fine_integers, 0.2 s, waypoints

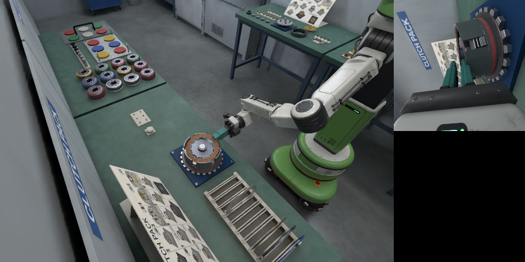R 847 -244 968, 99 -1 -16, -16 0 -99, 13. Base. Camera 1280 207 1721, -38 -54 -75, -82 58 1
84657,-24407,96828,-13207,13410,-11367,1266,0,0,0

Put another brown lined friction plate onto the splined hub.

84447,-24401,96753,-13203,13430,-11362,1051,5,-4,-5
